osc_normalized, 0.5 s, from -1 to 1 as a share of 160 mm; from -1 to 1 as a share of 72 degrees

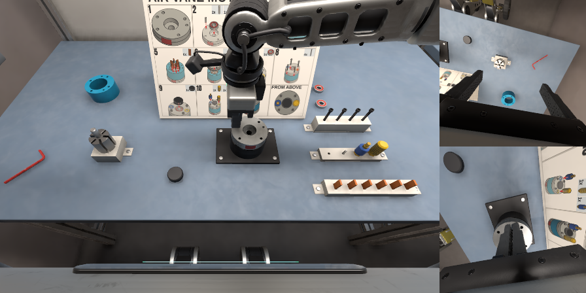R 401 -37 93, 0 0 -100, 100 0 0, 3. L 324 331 303, 0 0 -100, 0 100 0, 110. Base. Head 0 57. Camera 109 0 438, 54 0 -84, 0 -100 0

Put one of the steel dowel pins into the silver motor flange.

[0.001, -0.002, -0.026, 0.000, 0.000, 0.000, 0.99, 0.000, 0.000, 0.000, 0.000, 0.000, 0.000, -1.00, 0.000, 0.000, 0.000, 0.000, 0.000]
